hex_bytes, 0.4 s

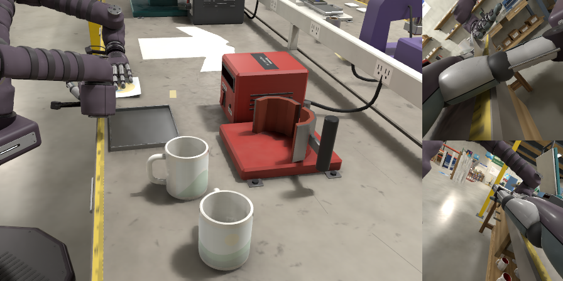R -346 524 1035, -31 84 44, -17 -51 84, 32, tips 61 118 82, 27 160 110, 4 170 117, -18 161 111, -41 136 95. L -294 552 1223, 13 90 -41, -16 43 89, 114, tips 135 12 32, 27 -162 108, 5 -173 114, -18 -162 111, -41 -136 96. Camera 1366, 1 50 87, 100 -3 0

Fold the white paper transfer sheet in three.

7C87927BC842818853B8A80080080080080080080080080080080080080180080D800800800800800800000800800800800800800800800800800800800800800800
